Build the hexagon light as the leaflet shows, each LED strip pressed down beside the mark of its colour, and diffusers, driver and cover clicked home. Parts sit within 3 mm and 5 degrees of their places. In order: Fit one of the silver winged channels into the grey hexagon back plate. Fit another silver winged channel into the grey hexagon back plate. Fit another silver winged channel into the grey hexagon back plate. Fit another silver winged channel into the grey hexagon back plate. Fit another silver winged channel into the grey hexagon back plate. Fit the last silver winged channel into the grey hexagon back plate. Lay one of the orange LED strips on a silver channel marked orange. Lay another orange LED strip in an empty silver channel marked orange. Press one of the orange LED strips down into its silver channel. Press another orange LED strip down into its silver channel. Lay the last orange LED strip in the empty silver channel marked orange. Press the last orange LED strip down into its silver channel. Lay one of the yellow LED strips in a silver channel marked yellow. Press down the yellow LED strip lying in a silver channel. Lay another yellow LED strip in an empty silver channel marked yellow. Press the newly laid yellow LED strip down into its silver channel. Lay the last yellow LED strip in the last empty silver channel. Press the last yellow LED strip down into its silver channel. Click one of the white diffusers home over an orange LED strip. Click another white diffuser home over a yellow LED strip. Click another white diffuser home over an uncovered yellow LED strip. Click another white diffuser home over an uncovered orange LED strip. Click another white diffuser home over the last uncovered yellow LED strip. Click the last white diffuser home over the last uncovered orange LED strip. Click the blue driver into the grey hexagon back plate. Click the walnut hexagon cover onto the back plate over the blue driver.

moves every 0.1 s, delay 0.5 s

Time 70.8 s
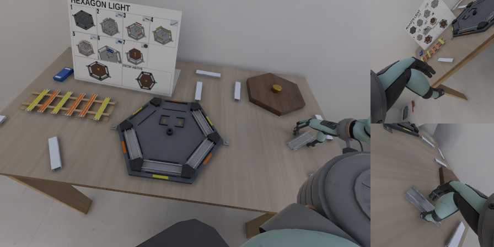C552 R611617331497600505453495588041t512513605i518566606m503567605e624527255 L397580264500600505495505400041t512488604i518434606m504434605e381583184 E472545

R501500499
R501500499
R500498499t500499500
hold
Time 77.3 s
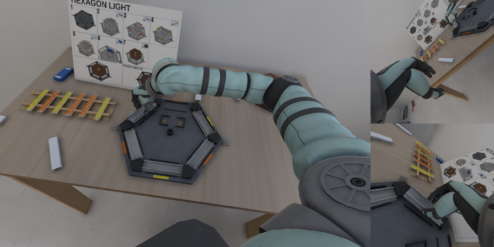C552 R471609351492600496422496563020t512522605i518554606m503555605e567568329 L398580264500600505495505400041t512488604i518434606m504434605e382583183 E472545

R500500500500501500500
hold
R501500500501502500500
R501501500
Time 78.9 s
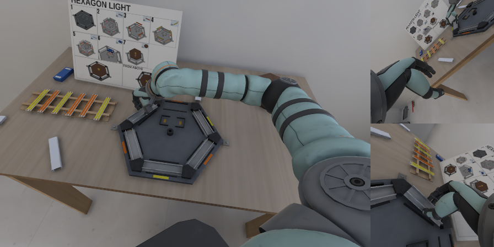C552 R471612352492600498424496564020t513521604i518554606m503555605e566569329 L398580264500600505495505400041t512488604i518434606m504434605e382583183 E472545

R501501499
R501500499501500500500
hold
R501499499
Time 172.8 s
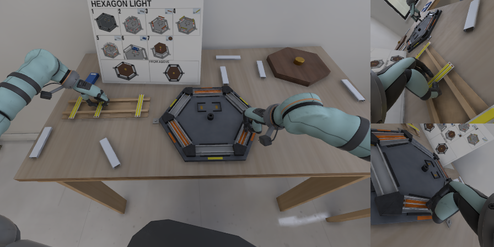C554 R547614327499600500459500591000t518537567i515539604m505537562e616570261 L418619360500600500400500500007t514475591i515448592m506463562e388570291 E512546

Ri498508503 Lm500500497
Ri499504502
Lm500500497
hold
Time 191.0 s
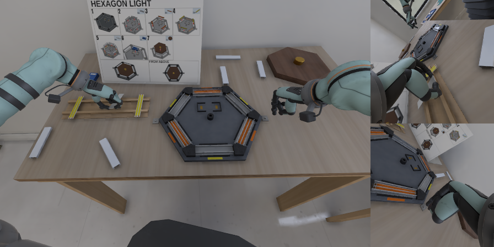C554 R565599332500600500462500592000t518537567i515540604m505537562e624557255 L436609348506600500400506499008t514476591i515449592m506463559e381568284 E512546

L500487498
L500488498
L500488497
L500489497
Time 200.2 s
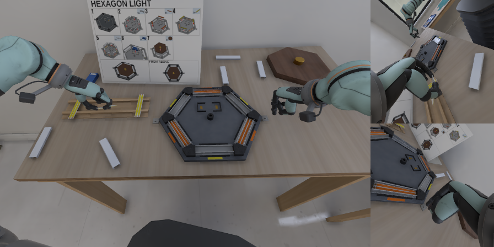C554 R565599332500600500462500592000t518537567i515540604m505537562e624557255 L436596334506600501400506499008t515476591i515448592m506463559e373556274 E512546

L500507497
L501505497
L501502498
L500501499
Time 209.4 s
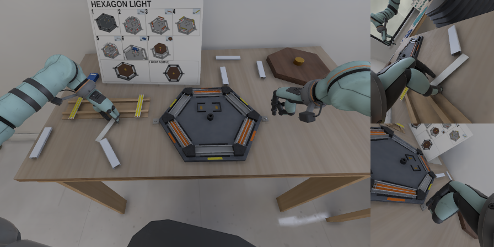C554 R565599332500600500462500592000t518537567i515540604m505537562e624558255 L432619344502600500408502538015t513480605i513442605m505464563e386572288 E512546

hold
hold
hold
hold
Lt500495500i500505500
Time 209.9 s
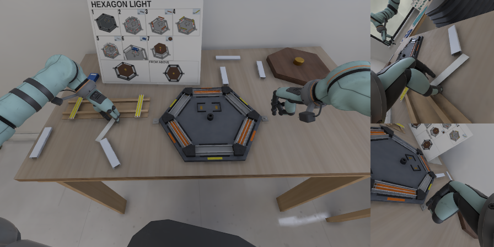C554 R565599332500600500462500592000t518537567i515540604m505537562e623558255 L432619344501600500408501538015t513481605i513442605m505464563e386572288 E512546

hold
Lt500495500i500506500
Lt500495500i500506500
Lt499495500i500506500
L500499499t500497499i501504499m500500499
Lt500498499m500500498
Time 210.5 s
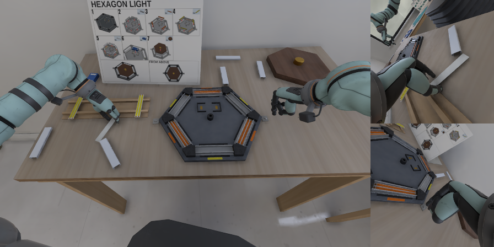C554 R565599332500600500462500592000t518537567i515540604m505537562e624558255 L432619344502600500408502538013t513479605i513442606m505464563e386572288 E512546

hold
Li500502499m500500498
hold
hold
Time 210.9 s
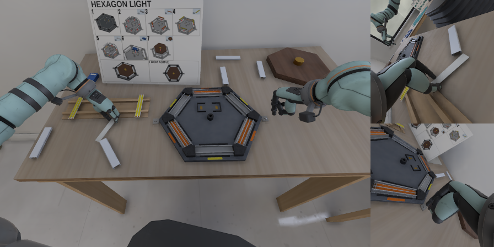C554 R565599332500600500462500592000t518537567i515540604m505537562e624558255 L432619344502600500408502538007t513475605i513447606m505464563e386572288 E512546

L500497499
L500495499
L501494500t500497499i500503499m500500499
L501492501
L501492501
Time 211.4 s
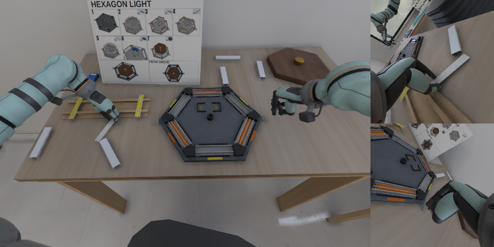C554 R565599332500600500462500592000t518537567i515540604m505537562e624558255 L432619344502600500408502538007t513475605i513448605m505463560e386572288 E512546

L501493501i500501500
L500500498t500498501i500502501m500500503
hold
Lt500497501i501503501
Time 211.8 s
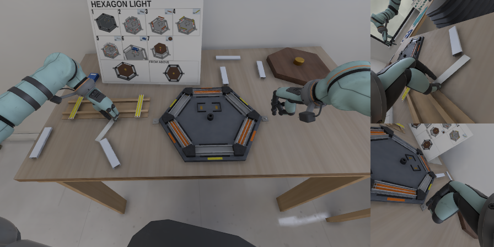C554 R565599332500600500462500592000t518537567i515540604m505537562e624557255 L433618344502600500408502538004t513473604i513450605m505463560e386572288 E512546

L500498499t500495500i501505500
Lt500494500i501506500
Lt500499500i500499500
L500497499i500498500
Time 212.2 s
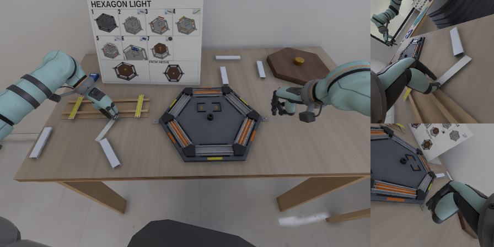C554 R565599332500600500462500592000t518537567i515540604m505537562e623557255 L433617345501600499408502538002t513472604i513451605m505463561e386571288 E512546

L500496498t500502500i499497500
L500495496t500506500i499491500
L499494494t500501500i499496500
L497494491t500505499i499493499
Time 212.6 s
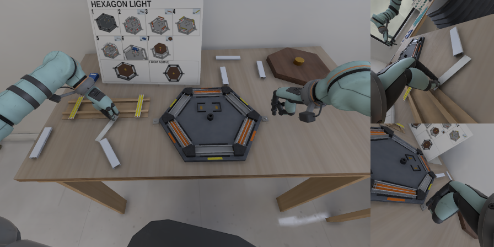C554 R565599332500600500462500592000t518537567i515540604m505537562e624557255 L432617345502600500408502538000t513467605i514455606m505463562e386571288 E512546

L496494488500501500500t500500499i500499500
L496495487t500506500i500493500
L496497487t500503500i500497500
L496498490499500499500t500508500i500492499
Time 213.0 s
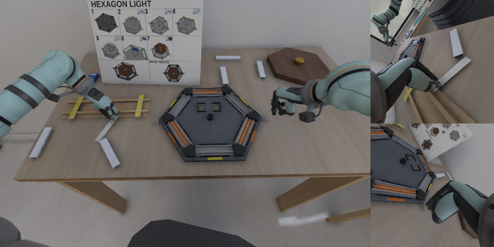C554 R565599332500600500462500592000t518537567i515540604m505537562e624557255 L432616344501600500408501538000t513470605i514453606m505463562e386571288 E512546

L497498492t500502500i499498500
L498499494t500507500i499493500
L499498496500501500500t500510500i500490500
L500498497t500511500i500489500
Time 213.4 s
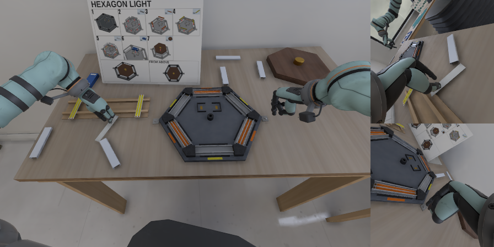C554 R565599332500600500462500592000t518537567i515540604m505537562e624558255 L431614339501600500408501539005t513474604i513448606m505463562e382569284 E512546

hold
hold
hold
hold
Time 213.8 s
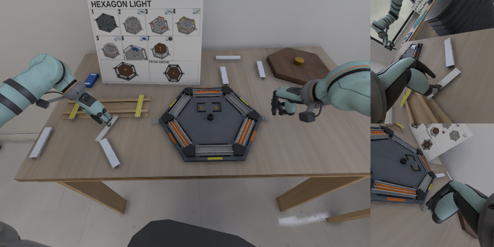C554 R565599332500600500462500592000t518537567i515540604m505537562e624558255 L429614336502600499408502539014t513479604i513442605m505463562e380568282 E512546

hold
Li500499500
Lt500504501i500495501
Lt500511501i500488501
Lt500517500i500483499
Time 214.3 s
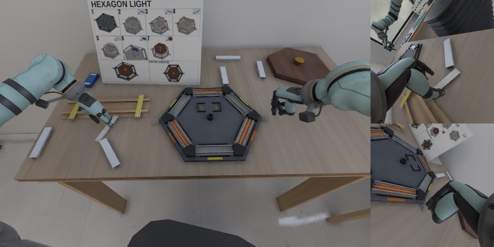C554 R565599332500600500462500592000t518537567i515540604m505537562e624558255 L429614336502600499408502540028t513489604i513432605m505463562e380568281 E512546

Lt500517498i500485497
hold
hold
Lt500503499
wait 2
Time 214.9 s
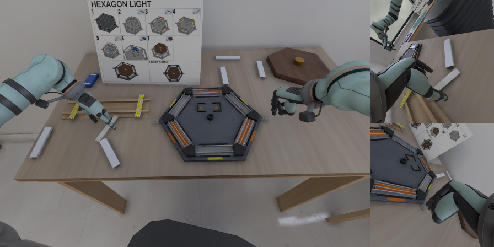C554 R565599332500600500462500592000t518537567i515540604m505537562e624558255 L429614336502600499408502540049t513502605i513418606m505463562e380568281 E512546

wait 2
L500499499t500494501i500503501
Lt500490499i500511497
L500500499t500486494i500518488
L500502498t500486488i500515487
L501504498t501489488i501510490
L501504499t501489492i501510497
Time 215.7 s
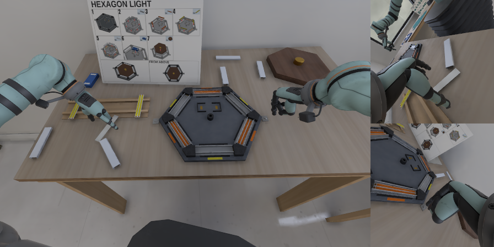C554 R565599332500600500462500592000t518537567i515540604m505537562e624558255 L429614336502600499408502539060t512511603i512412603m505463562e380568281 E512546

L500504499t501489497i501507500
L500504498t501491499
Lt500497499i500503500
hold
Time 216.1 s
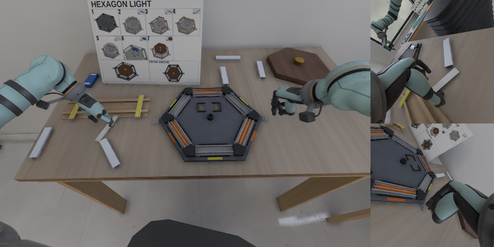C554 R565599332500600500462500592000t518537567i515540604m505537562e624558255 L429615336502600499408502539034t513493596i513431593m505463562e380568281 E512546

Lt500501500
Lt500499500i500501500
Lt500501500i500502500
L501500500t500499500i500501500
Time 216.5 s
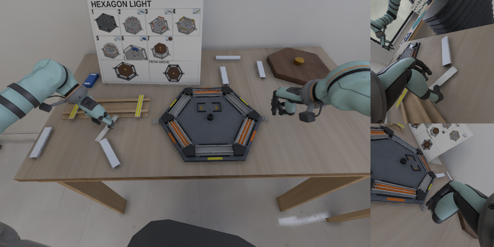C554 R565599332500600500462500592000t518537567i515540604m505537562e624557255 L429618336502600499408503540019t514482591i514439592m505463562e380570281 E512546

L501502501t500498500
L500502501t500498500i500499500
L500503500
L501504499
L501504499501499500500
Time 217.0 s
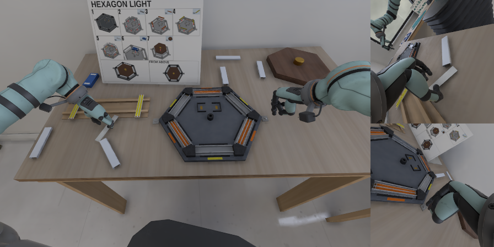C554 R565599332500600500462500592000t518537567i515540604m505537562e624558255 L429617336502600499408502540017t514482590i514441592m505463562e380570281 E512546

L500503499
L500502498
hold
L500500499
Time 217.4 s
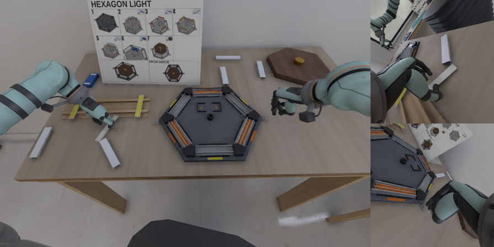C554 R565599332500600500462500592000t518537567i515540604m505537562e624558255 L429619337502600499408502539016t514481590i514441592m505463562e381571282 E512546

L500500499
L500500499
L501500499
L501500499
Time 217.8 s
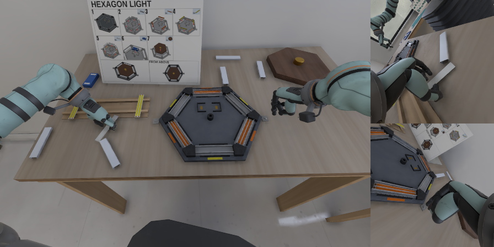C554 R565599332500600500462500592000t518537567i515540604m505537562e624558255 L429621336502600500408502539016t514480590i514441592m505463562e381572281 E512546

L500500499
L500500499
hold
hold
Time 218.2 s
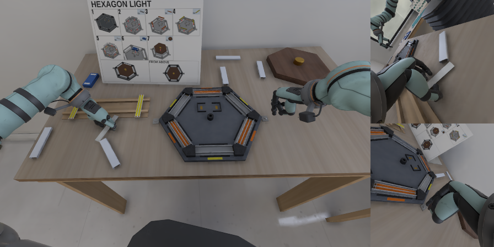C554 R565599332500600500462500592000t518537567i515540604m505537562e624558255 L429622337502600500408502539016t514480590i514441592m505463562e381573281 E512546

Lt500498500i500503500
Lt501496500i501505500
Lt501496500
Lt501497500i501505500
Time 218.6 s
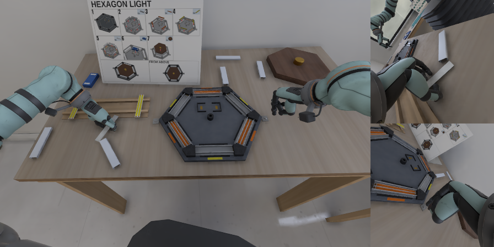C554 R565599332500600500462500592000t518537567i515540604m505537562e624558255 L429623337502600500408502539016t514480590i514441592m505463562e382573281 E512546

Lt500498500i500505500
Lt500498500i500505500
Lt500497500i500501500
L500499499t500500499i500501499
Li500502499m500500498
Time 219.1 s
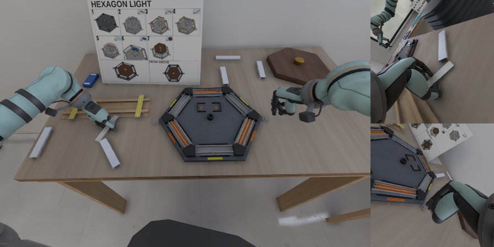C554 R565599332500600500462500592000t518537567i515540604m505537562e624558255 L429623337502600500408502539010t514477590i515445592m505463562e382573281 E512546

Lt500499499i501504499m500500497
hold
Li500502499m500500497
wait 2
L500497499
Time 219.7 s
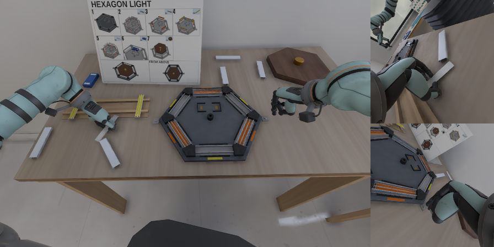C554 R565599332500600500462500592000t518537567i515540604m505537562e624558255 L429623337502600500408502539008t514476590i515448592m505463562e382573281 E512546

L501494500
L501489502500499500500
L501484506500497499500
L503484513500493499500
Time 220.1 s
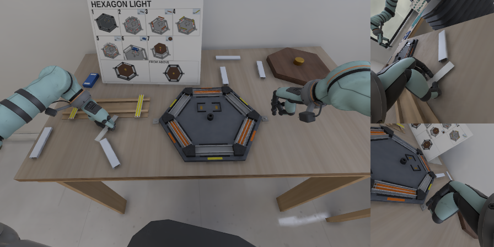C554 R565599332500600500462500592000t518537567i515540604m505537562e624558255 L429623337502600500408502539007t515475590i515449591m505463558e382573281 E512546

L504487520500489500500
L505491524500487500500
L505495525500487500500
L505498524501487500500
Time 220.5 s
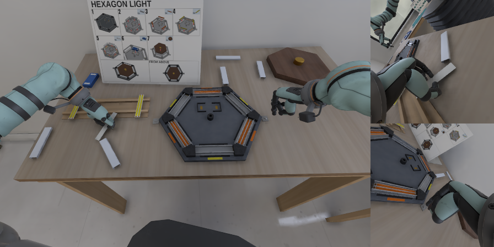C554 R565599332500600500462500592000t518537567i515540604m505537562e624558255 L429620338502600500407502538007t515475590i515449591m505463558e381572281 E512546

L505500522501488500500
L504502519501490501500
L503503515501492501500
L503504510501494500500
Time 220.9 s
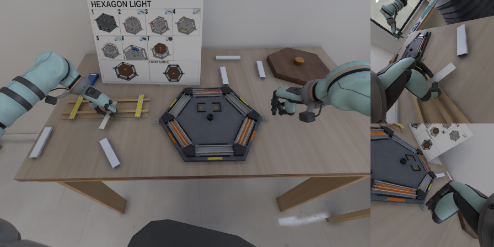C554 R565599332500600500462500592000t518537567i515540604m505537562e624558255 L431615347503600499402503521007t515475590i515449591m505463558e384570286 E512546

L502505507501496500500
L501504503
L501503500500499500500
L500501500
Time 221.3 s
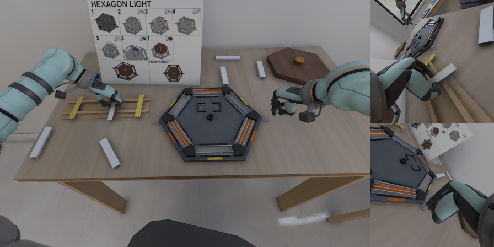C554 R565599332500600500462500592000t518537567i515540604m505537562e624557255 L433616357502600500400502505006t515475590i515449591m505463558e388572291 E512546

hold
hold
Lt500499500i500502500
Li500501500
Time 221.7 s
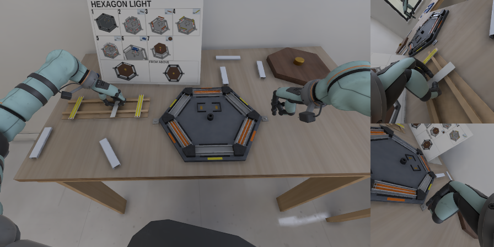C554 R565599332500600500462500592000t518537567i515540604m505537562e624557255 L434619360503600500400503500006t515475590i515449591m505463558e391573292 E512546

Lt500501500i500499500
Lt500502500
Lt500503500i500498499
Lt500503500i500497499
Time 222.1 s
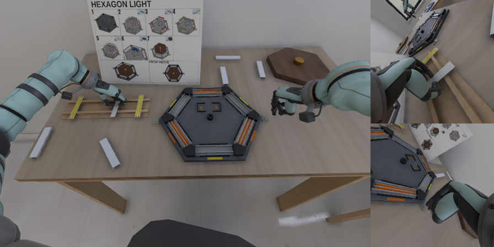C554 R565599332500600500462500592000t518537567i515540604m505537562e623558255 L433619361503600500400503499006t515475590i515449591m505463558e391574293 E512546

Lt499505500i499493500m500500501
Lt499503501m500500503
Lm500500504
hold
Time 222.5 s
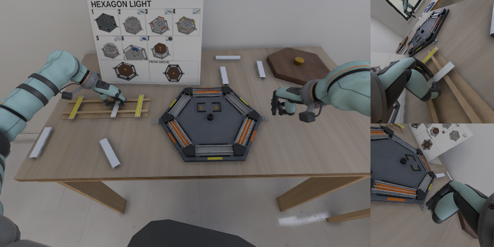C554 R565599332500600500462500592000t518537567i515540604m505537562e623558255 L433620360503600500400503499008t515476590i515448591m505463558e391574292 E512546

hold
Lm500500501
hold
hold
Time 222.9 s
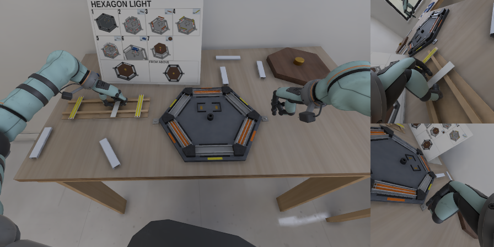C554 R565599332500600500462500592000t518537567i515540604m505537562e624557255 L433620360503600500400503499015t514480590i514442591m505463559e391574292 E512546

L501496499
L501494499t500501500i500499500
L501491502
L501487505t500503500i500497500
L501487510501501499500
L500489514501502499500
L500493514500502499500t500502500i500497500
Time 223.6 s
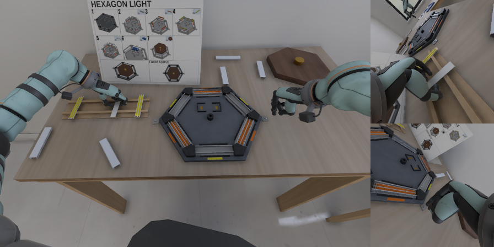C554 R565599332500600500462500592000t518537567i515540604m505537562e624557255 L434619360503600500400503499016t514481591i514441591m505463562e391574292 E512546

L501495512t500502500
L501496510501501500500t499503500i499497500
L501497507501501500500
L500498504
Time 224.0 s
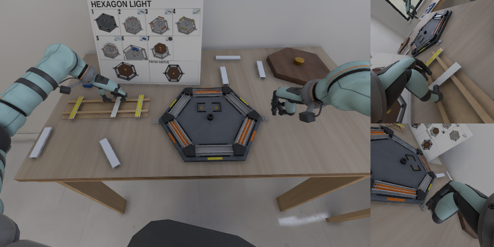C554 R565599332500600500462500592000t518537567i515540604m505537562e624557255 L434615363503600501400503500019t514483591i514439591m505463562e393572295 E512546

L499498502500501500500t500501500
L500498501
hold
hold
